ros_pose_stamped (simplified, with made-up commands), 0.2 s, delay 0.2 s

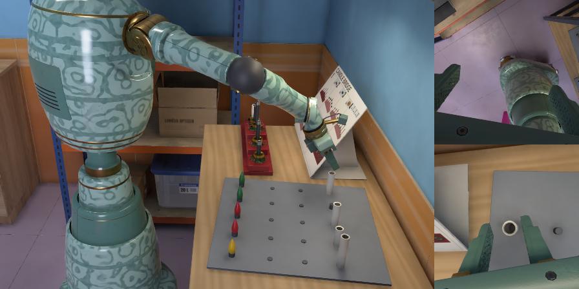R 408 -644 122, 39 -31 -87, -62 -79 0, 36. L 398 262 211, 0 0 -100, 0 -100 0, 110. Base. Camera -768 -1257 849, 65 60 -47, 69 -72 1
right_pose: {position: {x: 0.4082, y: -0.6445, z: 0.1218}, orientation: {x: 0.913, y: -0.315, z: 0.245, w: 0.084}}
right_gripper: {position: 0.0358}
left_pose: {position: {x: 0.3985, y: 0.2617, z: 0.2115}, orientation: {x: -1.000, y: 0.000, z: 0.001, w: 0.000}}
left_gripper: {position: 0.1100}
base: {forward: 0.0000, left: 0.0000, turn_left: 0.000}

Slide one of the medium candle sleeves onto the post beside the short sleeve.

right_pose: {position: {x: 0.4088, y: -0.6445, z: 0.0975}, orientation: {x: 0.913, y: -0.315, z: 0.245, w: 0.084}}
left_pose: {position: {x: 0.3984, y: 0.2617, z: 0.2115}, orientation: {x: -1.000, y: 0.000, z: 0.001, w: 0.000}}
